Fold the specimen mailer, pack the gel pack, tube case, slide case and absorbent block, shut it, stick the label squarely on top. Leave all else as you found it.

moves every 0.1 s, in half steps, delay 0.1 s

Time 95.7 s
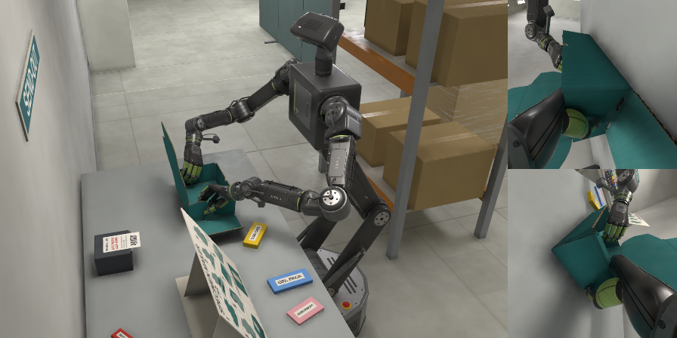C532 R431773668463588470540486410003t519542621i521560624m504560624r487561621l472562609e483744762 L451773614428565474537504407000t517461624i521449626m504450624r488451622l471450610e558732567

R505502503508500475500
R504502505497500481500
R502502509484502487500r501497499l499499500
R501504510477502488500
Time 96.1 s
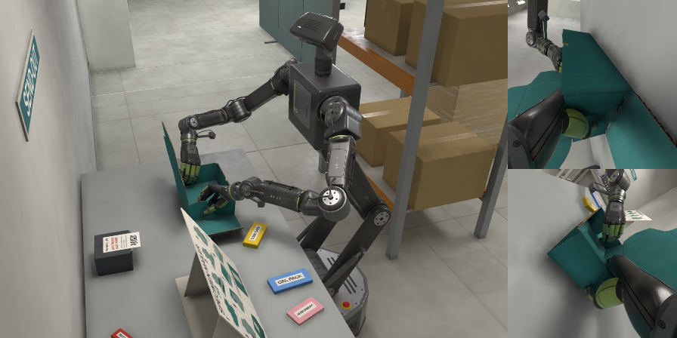C532 R431773669477593473538483409003t519542621i521560624m504560624r487561621l473562609e480742758 L450773614428565474537504407000t517461623i521449626m502450624r488451622l471450610e558731567

R499504511478502490500
R499502508485502492500
R500502506493500495500
R501502502503498500500t504533481i499485493m501493497r500497499
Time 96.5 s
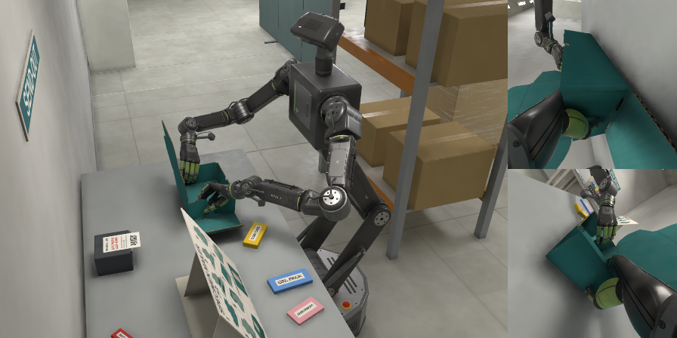C532 R432773669481591462536471411004t518541622i521559624m504560624r488561621l473564609e482744759 L451772614428564475537504407000t516461623i521450625m502450624r488450622l470449610e558731567

R502502499511498504500
R503502497515500505500
R505502496516500507500 Lt503463479l501503499
R505504496506500516500t504531482i500482493l499497500 L501496502501500502500
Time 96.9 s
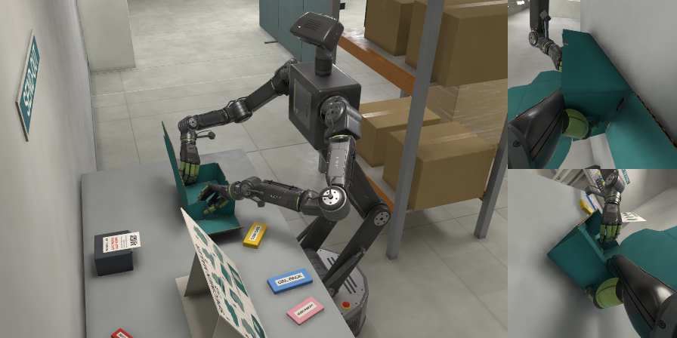C532 R431773669478593471537481409003t519542621i520560624m505561624r488562621l472563609e480742759 L450773614428565474537504407000t516461623i521450625m502450624r488450622l471449610e558731567

R506506498492500528500
R504508502486500530500 L503496503
R503510500488500529500 Lm503509494
R503514500491500523500 L501498502
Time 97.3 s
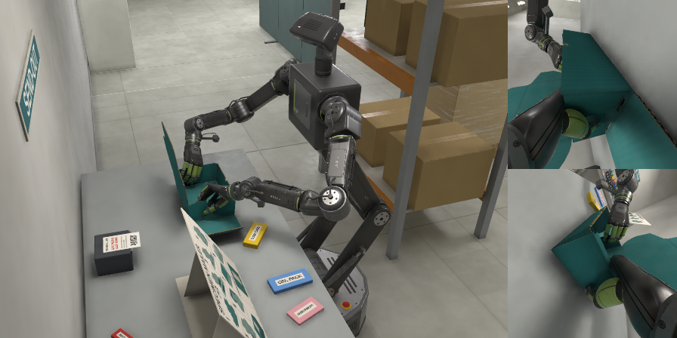C532 R431773669462587470540486410003t520543621i520560624m505561624r488561621l471562610e483744762 L450772614428565474537504407000t516461623i521450625m502450624r488451622l470450610e558731567

R501520502493500519500
R501528502493500516500t500531482r500496499l501497499
R501532502494498518500
R501532502494498518500
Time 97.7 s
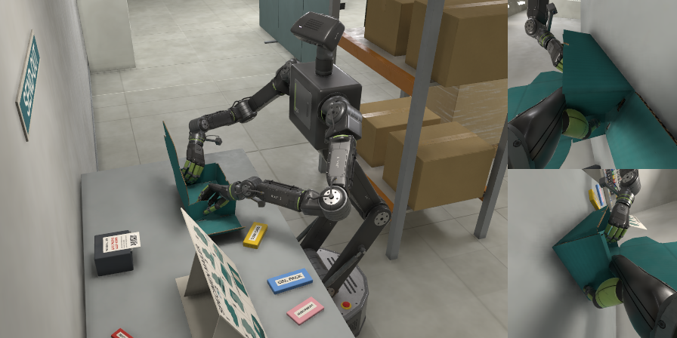C532 R431772668455583467540486410003t522542622i521560624m505560624r488561621l472562609e485745764 L451772614428564474537504407000t517461623i521450625m506450623r488451622l471450610e558731567

hold
hold
hold
hold
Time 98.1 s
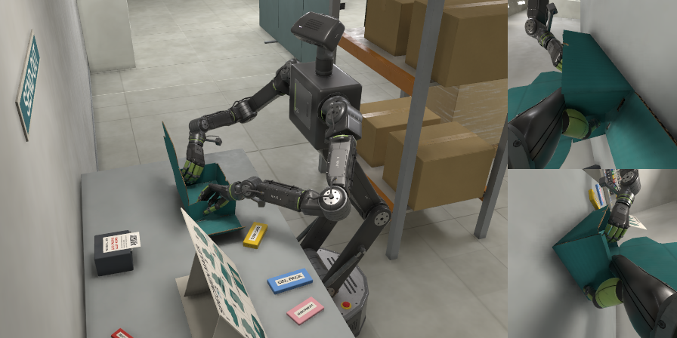C532 R431773668455583467540486410003t522542622i521560624m505560624r488561621l472562609e485745764 L451772613428565474537504407000t517461623i521450625m506450623r488451622l471450610e558731567

R503526503498498507500
R503522503503498495500
R501516502505500488500 Lm499509495r500505497l502503499
R501510502507500484500
